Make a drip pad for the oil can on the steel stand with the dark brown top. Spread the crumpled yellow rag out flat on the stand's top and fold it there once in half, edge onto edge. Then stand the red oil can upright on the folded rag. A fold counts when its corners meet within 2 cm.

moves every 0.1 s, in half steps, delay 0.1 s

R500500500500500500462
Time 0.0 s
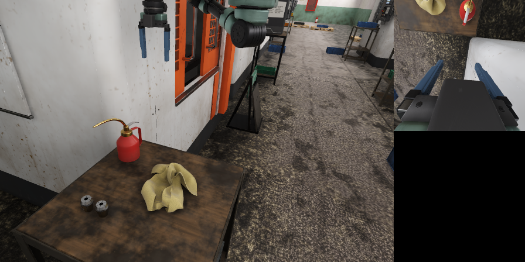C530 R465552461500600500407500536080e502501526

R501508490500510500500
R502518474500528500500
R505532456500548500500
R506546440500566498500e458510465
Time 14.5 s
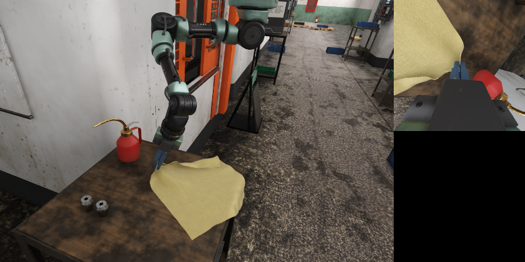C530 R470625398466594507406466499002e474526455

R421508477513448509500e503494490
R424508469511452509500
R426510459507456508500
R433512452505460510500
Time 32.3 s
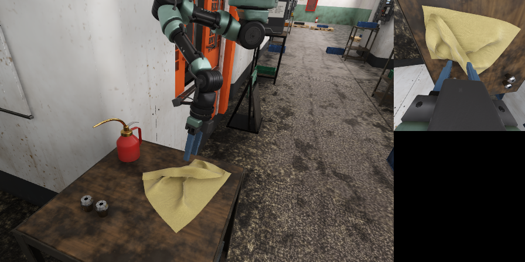C530 R498612398486599497453491412036e476508455

R411502486509444479500
R407520488505464486500
R409536486
R425536489
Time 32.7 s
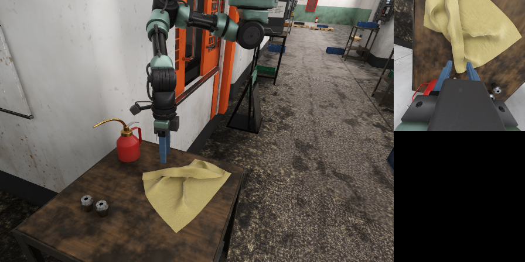C530 R478613395501600501488501401036e474515461

R448528493
R474516496
R492506498
hold
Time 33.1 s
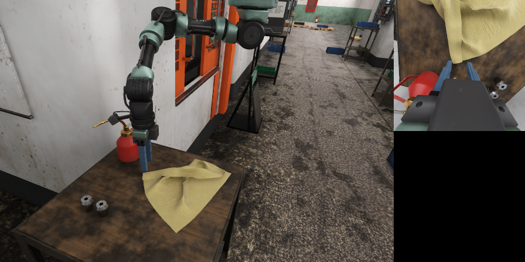C530 R466619393501600501489502401036e473523460

hold
R500522500500494502496
R498544498500490500500
R498550498500488500500
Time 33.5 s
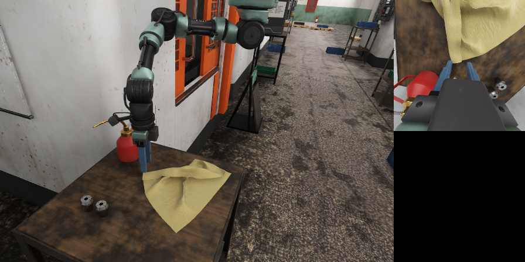C530 R466621393500600501491501400032e473524459

R498546498500490500500e503522488
R500538498500494500500
R500526498
R500514500
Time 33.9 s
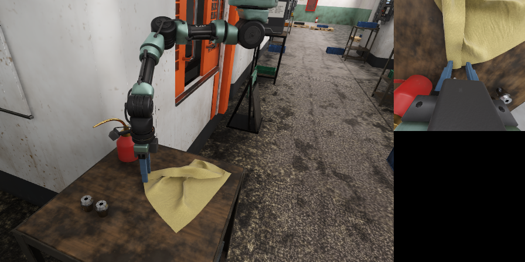C530 R466631392500600502498502400032e474530456

hold
hold
R500502500500500500497
hold
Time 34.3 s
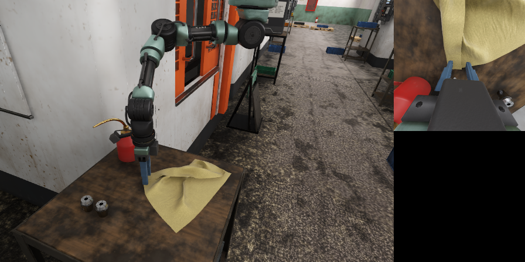C530 R466633392500600502498502400032e474531456

R500502502500500500497
hold
R502502500500500500497
hold
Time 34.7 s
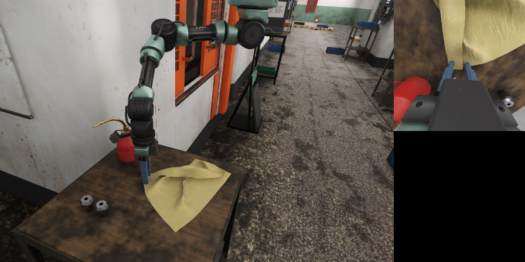C530 R466633392500600502498502400026e474531456

R500502500500500500497
hold
R500502500500500500497
hold
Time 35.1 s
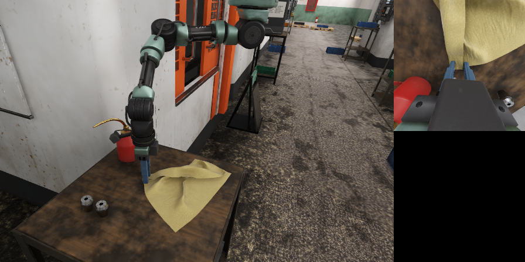C530 R466633392500600502498502400021e474531456

R500502500500500500497
hold
R502502500500500500497
hold
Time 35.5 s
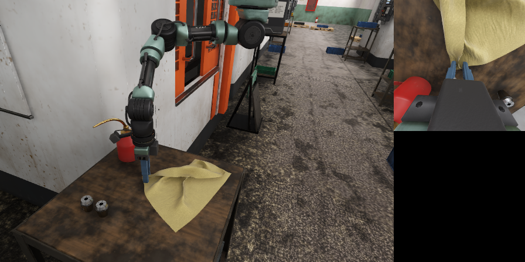C530 R466633393500600502498502400016e474531456

R500502500500500500497
hold
R500502500500500500497
hold
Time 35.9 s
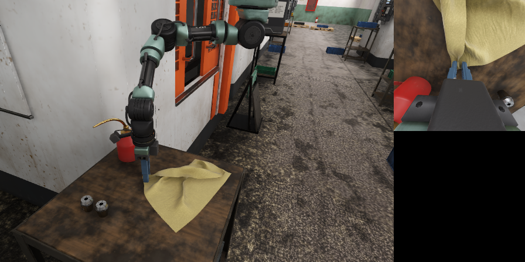C530 R466633392500600502498502400011e474531456

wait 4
R500502500500500500497
hold
hold
R500502500500500500497
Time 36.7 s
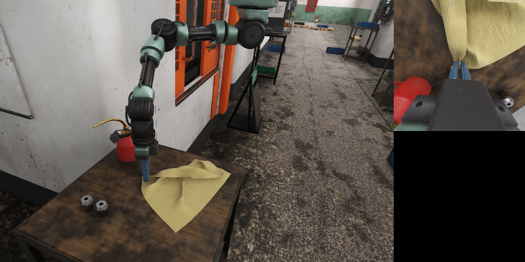C530 R466633392500600502498502400006e474531456

hold
hold
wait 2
R506480496498490500500
R515454489498480500500
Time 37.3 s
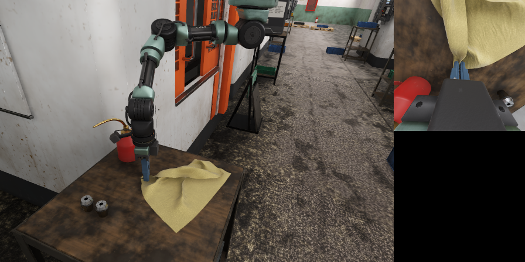C530 R466633392500600502498502400002e474531456

R521434477498472500500
R528428466498468500500e505456486
R535436450500468500500
R538448434500468500500
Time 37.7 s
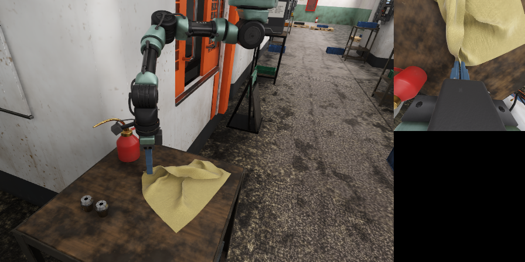C530 R470620388500600500518500402002e474523456

R539468424502468500500
R539486420506470502500
R541506420510470507500e542512400
R541520424515470511500
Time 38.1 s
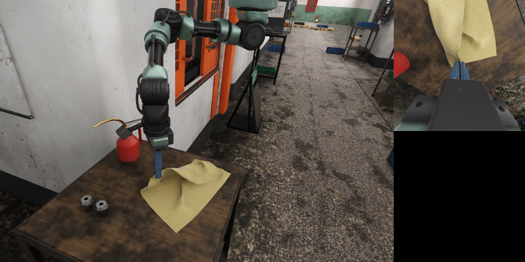C530 R479612372499600502541502409002e479523441

R536534430521470517500
R534544438525470520500
R529544452527472522500
R522542465527472524500
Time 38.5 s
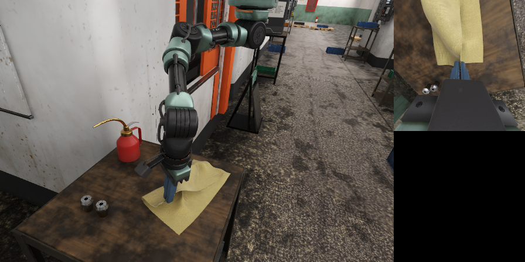C530 R488619356486598516560521423002e496531417

R513534477518478525500
R507524486508488529500
R500512494501494522500
hold
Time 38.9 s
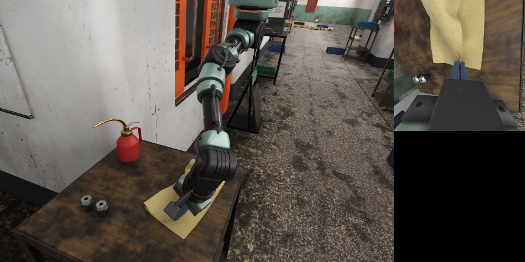C530 R491626351464590526564544437002e516541404

R498500500498500504500
hold
R500500500500500500500
hold
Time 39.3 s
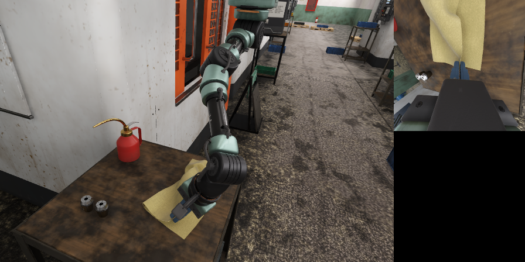C530 R491627351459588525563547438002e517541404

hold
R504484496502498496500
R511470491504496492500
R517476481502492496500
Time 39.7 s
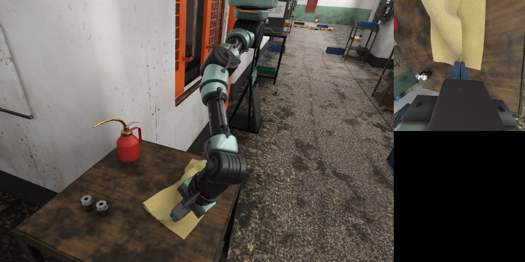C530 R492626350460588525564546439002e517541404

R522492473498488502500
R519508477496488506500
R513518485496492506500
R507522490496494504500
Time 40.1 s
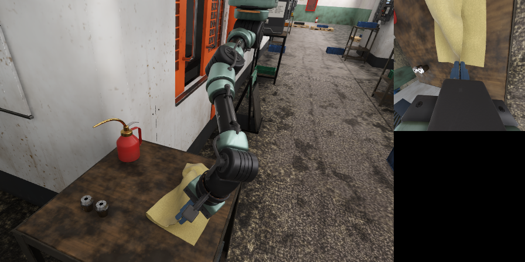C530 R496623346459588522568546443002e520540403

R502522494496496504500
R502514498
hold
R500500500
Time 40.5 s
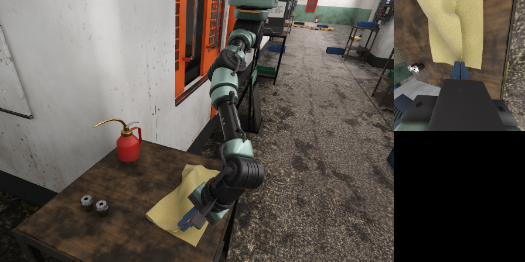C530 R497627345456588518569546444002e522542402

hold
R498498502498500498500
R487488509497506490500e465474512
R475474520495514480500e440462522
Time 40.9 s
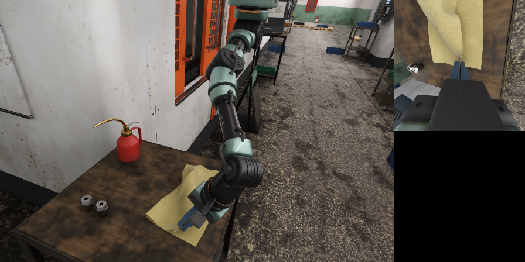C530 R497627345457589517569545443002e520542403

R470464530492518473500e418454537
R468456536488520471500
R468452538484522473500
R471450540481524477500
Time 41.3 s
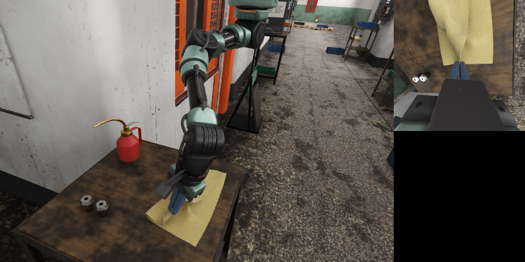C530 R489618352478596515567526431002e503532411

R478446539481524479500
R486444535483522481500
R499444522489516485500e467460552
R514450507495508492500
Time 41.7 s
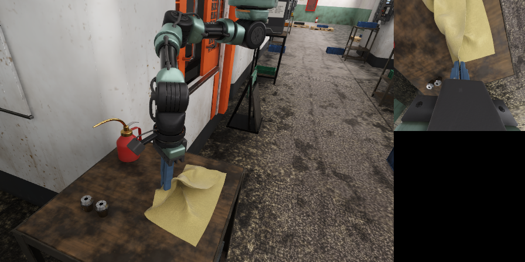C530 R485606360495600504557506418002e486522428

R525472488500496498500
R525496478506488504500
R517504483
R506502492
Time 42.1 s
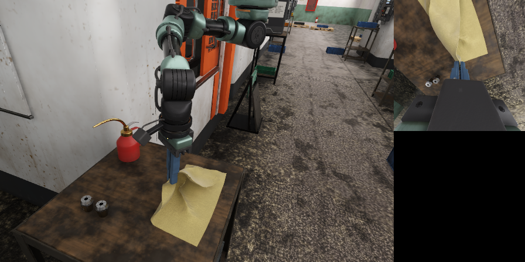C530 R490601357495600504560506420002e487518428

hold
hold
hold
hold
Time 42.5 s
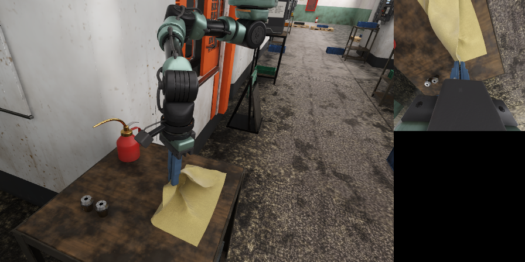C530 R490601357495600504560507420002e488519427

hold
hold
R513508487504492506500
R528518474509484511500
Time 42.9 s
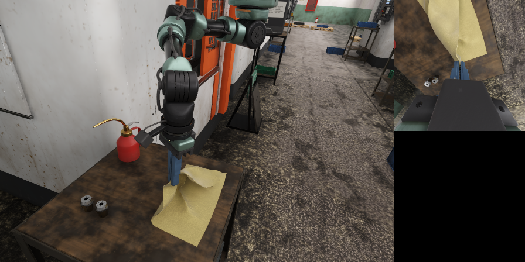C530 R490601356494600504560507420002e488519427

R538526462513478515500
R541532456517474519500
R539544458521470521500
R532552462523470523500
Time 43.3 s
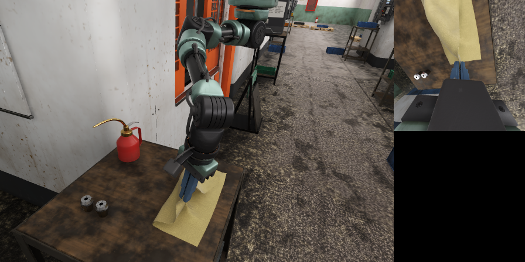C530 R499608348480597514571524434002e500524413

R522552469516474525500
R514550475508478525500
R505548480501482522500
R501544486497486518500
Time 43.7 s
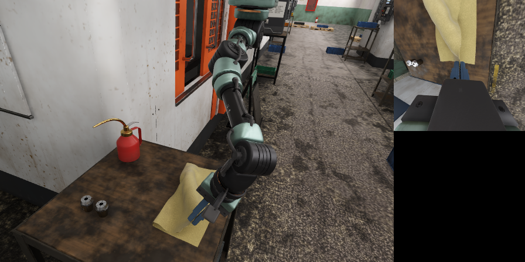C530 R504620342460590518576544452002e522537402

R499538492495492510500
R500530494496496504500
R500516498
hold
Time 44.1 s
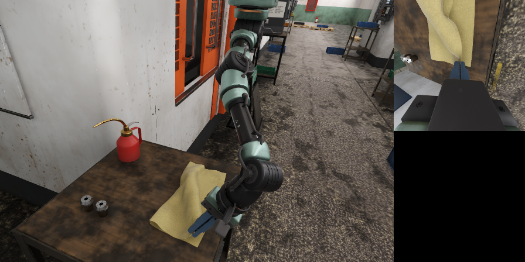C530 R504627340453587514575548455002e527543401

hold
R500500500
R500502500500500500534
R500500500
R500496500e500490498
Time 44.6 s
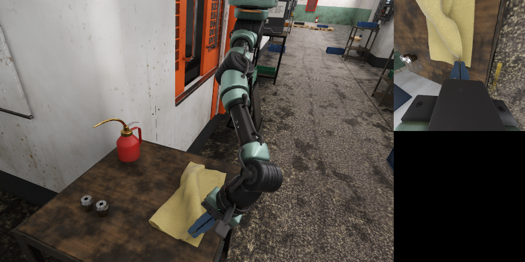C530 R503628340453587513575548455007e527543401

R504482498
R510464497
R514456505494512500500
R517454515484528497500
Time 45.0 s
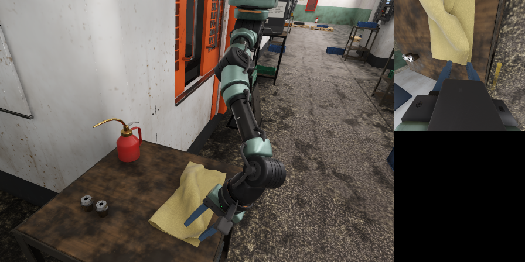C530 R505624340453587513575548455036e526539400

R518464525474544496500
R516480533468558496500e442454524
R516492539466568494500
R515496541468572494500
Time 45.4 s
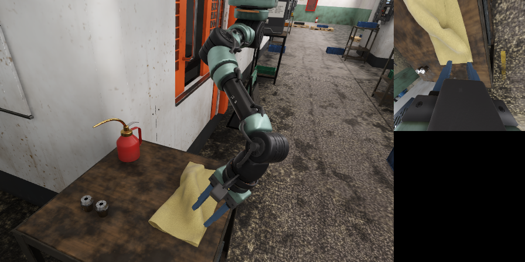C530 R508616345459590511558535426036e514528404

R515496541470572492500e454476529
R515496541470572492500e454472535
R513496543472572492500e458474533
R515494541477574491500
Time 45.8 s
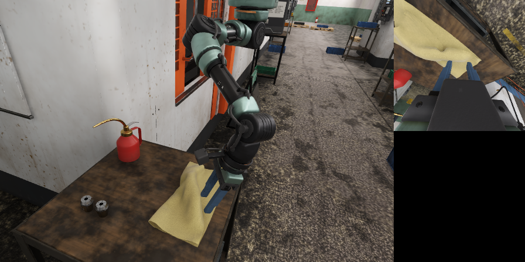C530 R511615354469595508510512401036e503522411

R515496541479576491500
R514496539479574491500
R514494539481574489500e465482540
R515494541485576487500e470482538
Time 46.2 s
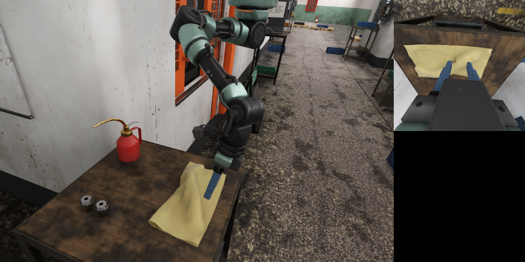C530 R515614363480598505455495411036e494519420

R515496541487576487500e472488538
R516498539489576487500e471492540
R515500543491574487500e473494540
R517504547493568488500e475494541
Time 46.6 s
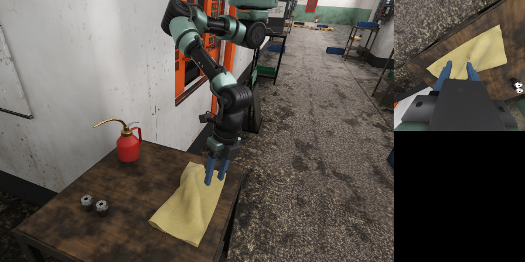C530 R518613373492600502413494451036e487515428

R522516560497548492500
R527530578498522496500
R527534576
R520528559e491504515
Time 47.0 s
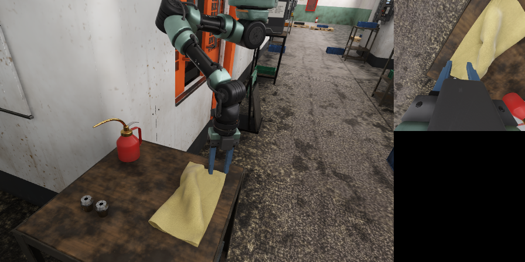C530 R523616386498600499401498485036e482515437

R512518535
hold
R502502502
hold
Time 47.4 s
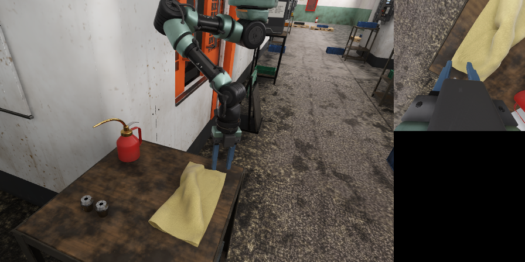C530 R526620395499600499401499485036e480516439

R500500500502500500497
R498512498502494500500
R498532496500486500500
R498544498500482500500
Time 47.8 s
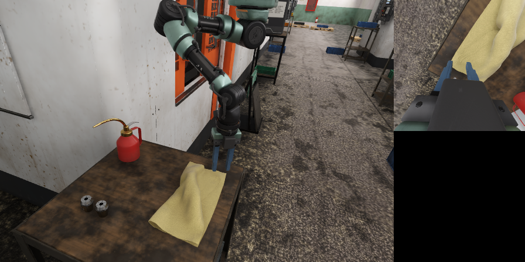C530 R525623395499600500402499482033e481517438

R500544498500482500500
R500536498500488500500
R498528498e502514492
R500518500e502506494
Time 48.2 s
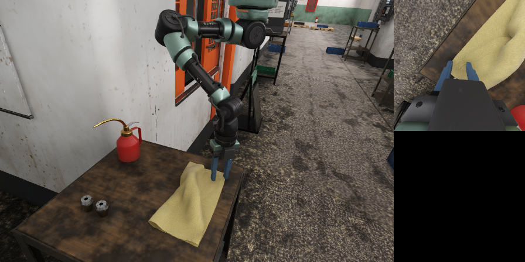C530 R525631394499600500404499471033e481523436

hold
hold
R500502500500500500496
hold
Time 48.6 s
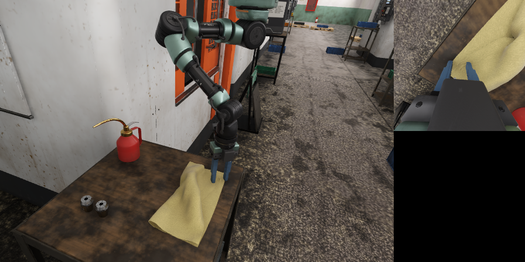C530 R525633394499600500404499471032e482524435

R500502500500500500496
hold
R500502500500500500496
hold
